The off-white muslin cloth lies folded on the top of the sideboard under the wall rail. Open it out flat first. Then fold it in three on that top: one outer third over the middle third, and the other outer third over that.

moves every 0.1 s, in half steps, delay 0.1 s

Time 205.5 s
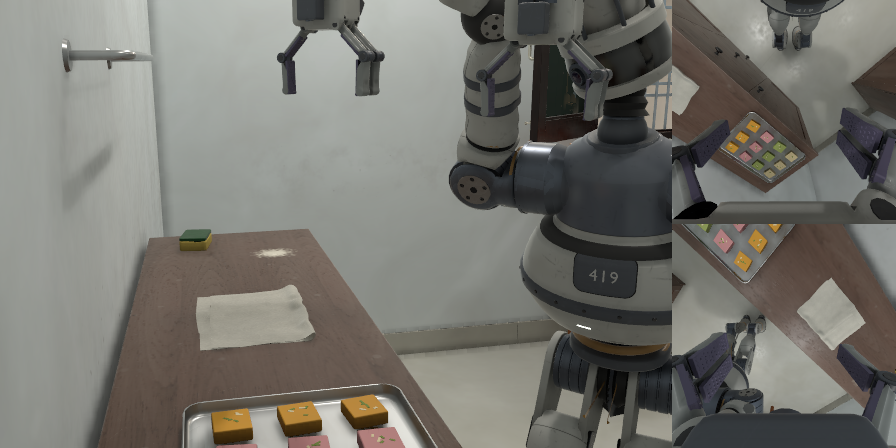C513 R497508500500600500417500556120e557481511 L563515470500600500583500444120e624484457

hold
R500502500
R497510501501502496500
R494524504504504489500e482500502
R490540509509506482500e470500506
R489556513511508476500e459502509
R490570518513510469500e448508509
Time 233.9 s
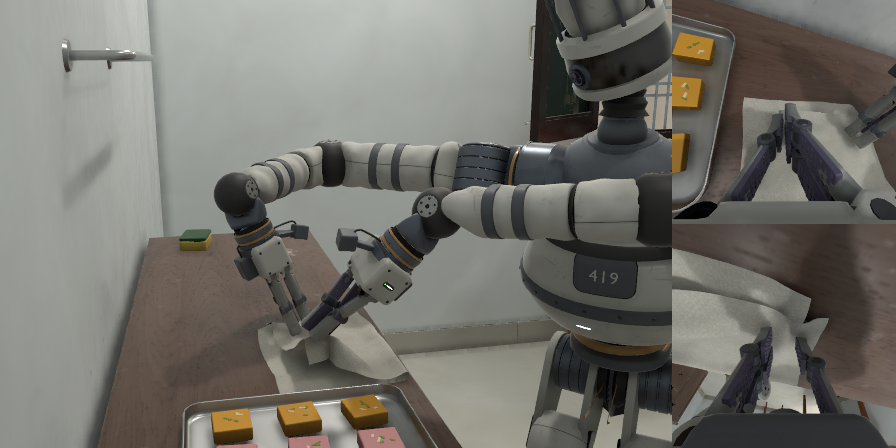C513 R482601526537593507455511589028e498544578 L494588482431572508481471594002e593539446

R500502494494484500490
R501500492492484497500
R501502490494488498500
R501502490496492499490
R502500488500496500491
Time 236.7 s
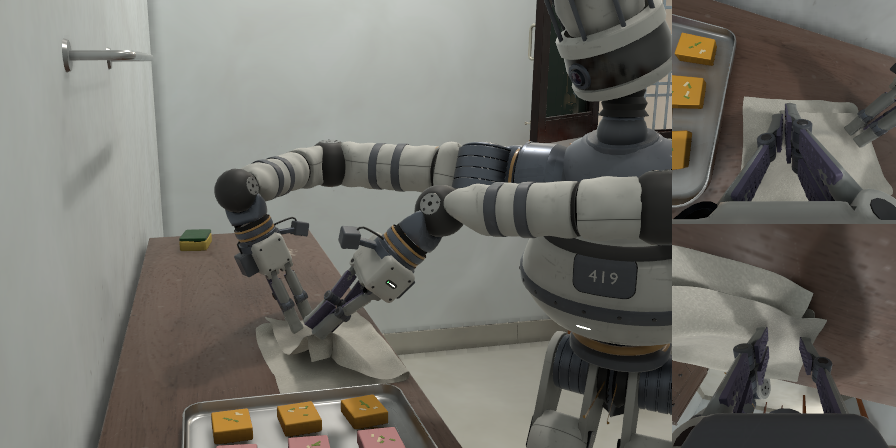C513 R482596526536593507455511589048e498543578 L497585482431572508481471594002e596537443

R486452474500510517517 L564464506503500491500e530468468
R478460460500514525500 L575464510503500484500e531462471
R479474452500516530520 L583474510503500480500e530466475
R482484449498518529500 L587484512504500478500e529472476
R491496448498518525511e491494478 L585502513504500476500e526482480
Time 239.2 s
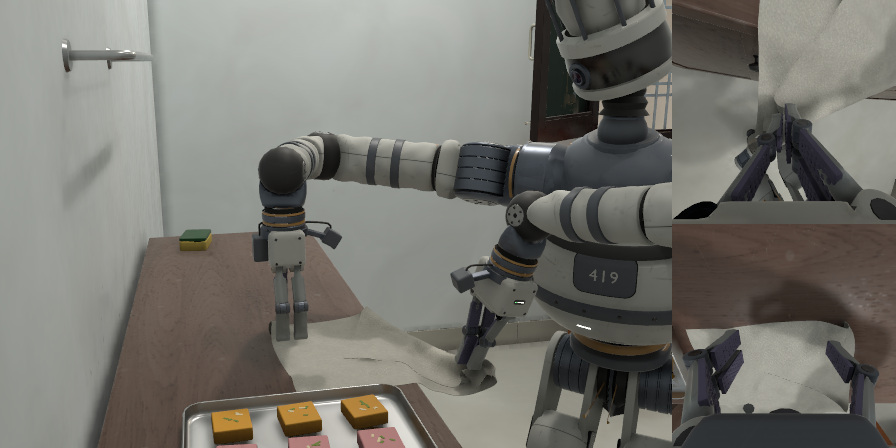C513 R482594501500600501481499598100e494539567 L550604489472595516467475591002e608537429

R534538493 L491524497
R521530495 L491522497
R510526497 L491522497e495520502
R502524501 L492524497
R500518500 L490524499
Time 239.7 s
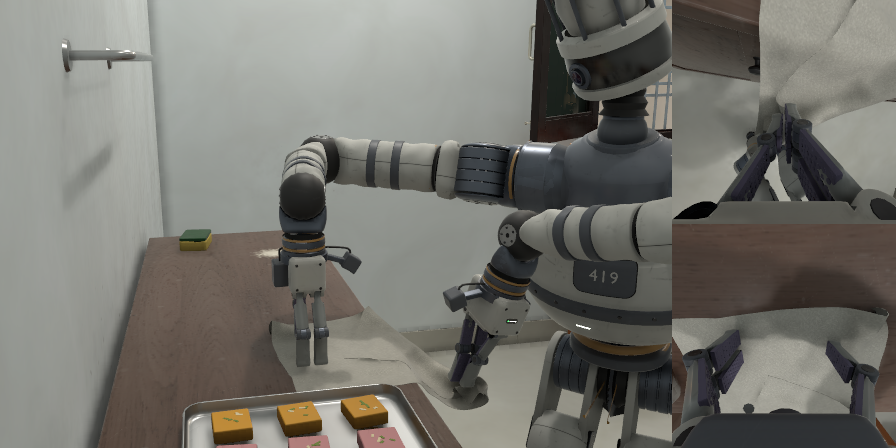C513 R488603500500600501481499598100e494541566 L547611488472595516467475591002e607542430

R500514500 L486528497
L481538493
L475546491
L475544491e492534510
L479536493499500502538
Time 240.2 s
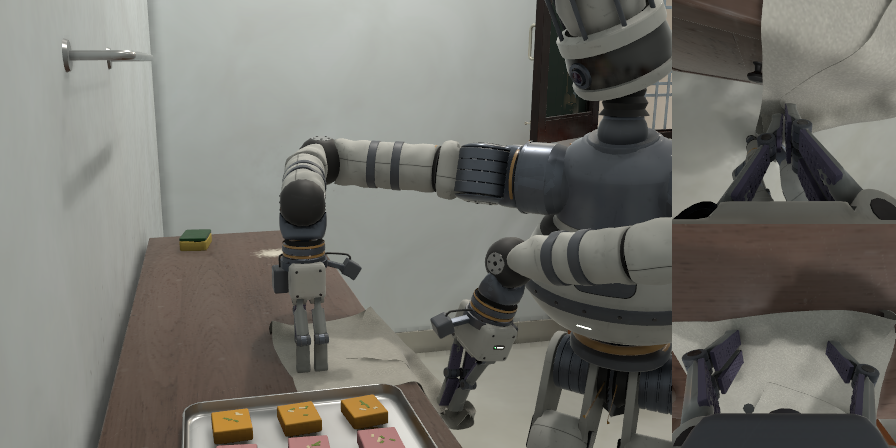C513 R488604499500600500481500598100e494541567 L542620487473595516467475591002e605546432

L489522496
L496508499
hold
hold
hold
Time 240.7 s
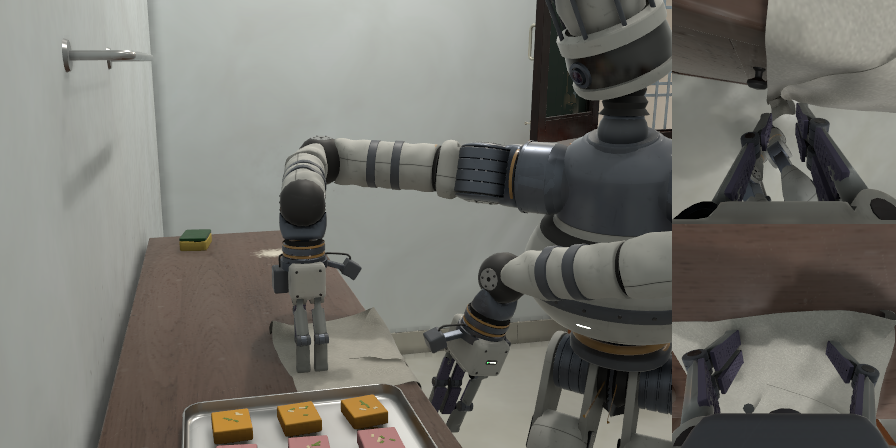C513 R488604499500600500481500598100e494541567 L540624486472595516468475591040e604550433

hold
hold
hold
hold
L503498499
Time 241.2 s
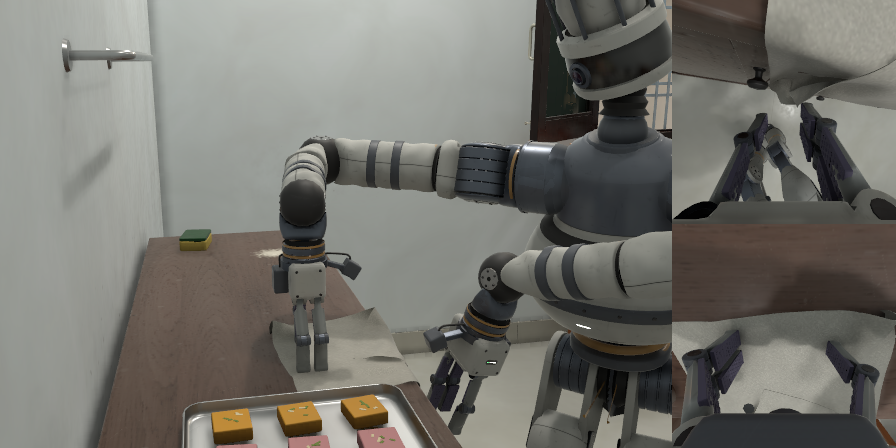C513 R488604499500600500481500598100e494541567 L540624486472595516468475591040e604550433

L515488495
L529474491500500500504
L546458484
L555448477501500498505e546464461
L552438461e555462458
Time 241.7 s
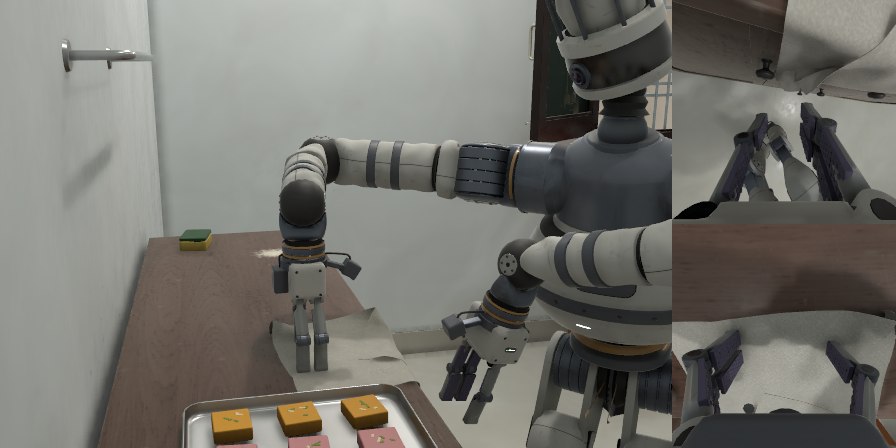C513 R488604499500600500481500598100e494541567 L548617484471594516468475591041e608545429

L541430449501500498500e560458462
L526428437e560456468
L513430433e555462475
L509436433e549470481
L507440439e543474486
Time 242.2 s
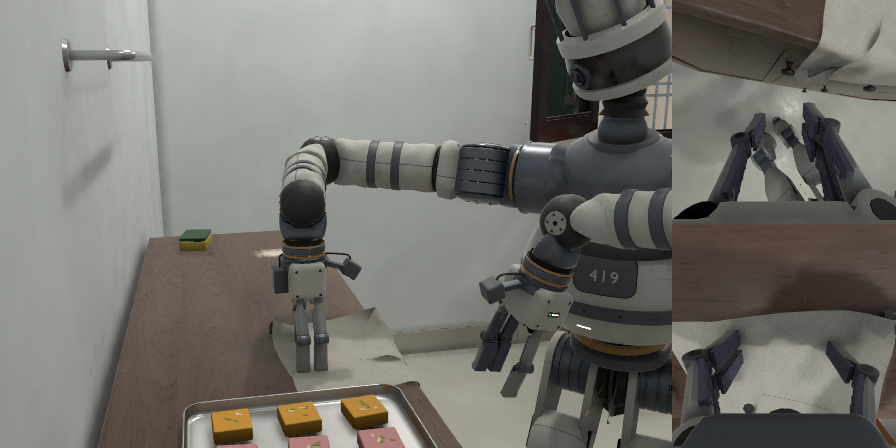C513 R488604499500600500481500598100e494541567 L556599469471594516468475591045e623535419

L506454453e531480492
L503466467e521488495
L500482483
hold
hold
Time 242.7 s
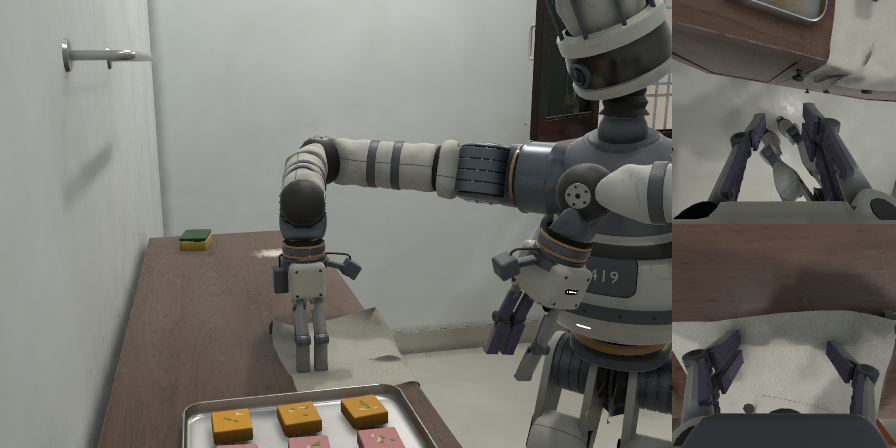C513 R488604499500600500481500598100e494541567 L557590460472595516468475591045e631531417

hold
hold
hold
hold
hold
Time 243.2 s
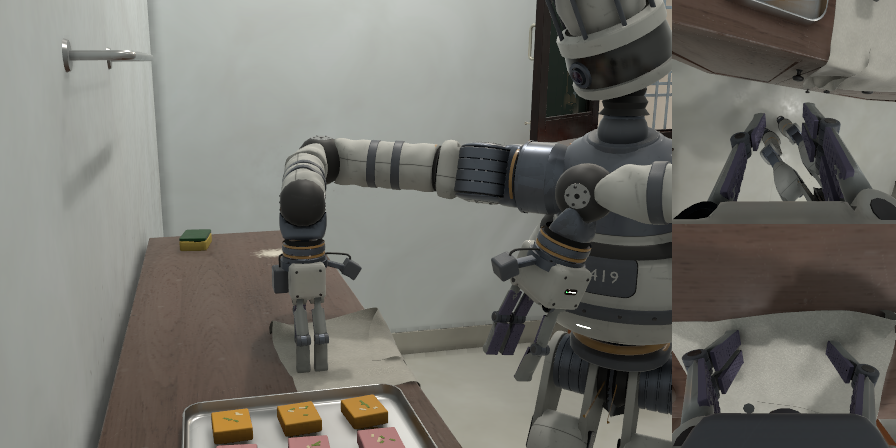C513 R488604499500600500481500598100e494541567 L557590460472595516467475591045e631531417

hold
hold
hold
hold
hold
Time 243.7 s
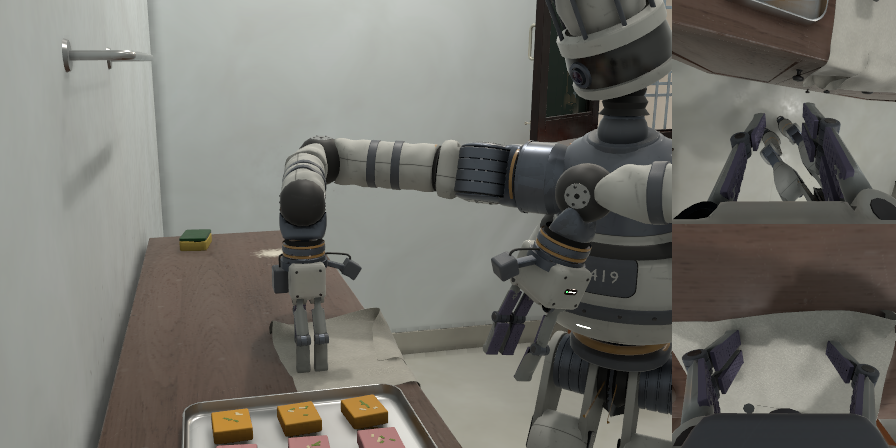C513 R488604499500600500481500598100e494541567 L557590460472595516467475591045e631531417

hold
hold
hold
hold
hold
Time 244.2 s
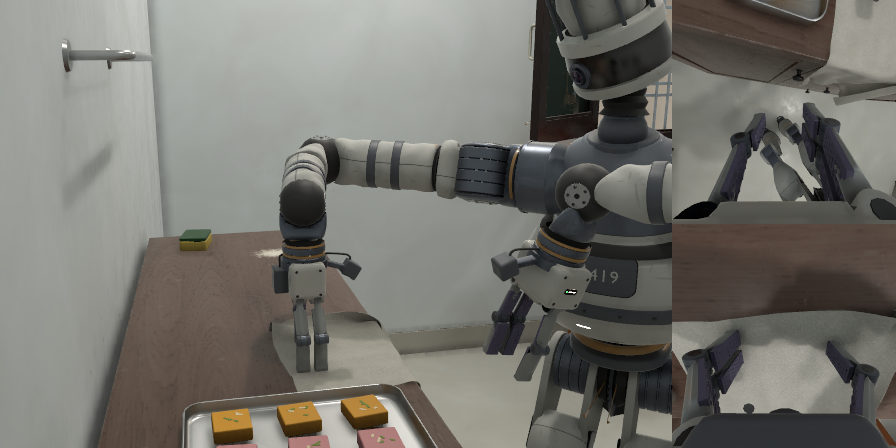C513 R488604499500600500481500598100e494541567 L557590460472595516467475591045e631531417

hold
hold
hold
hold
hold
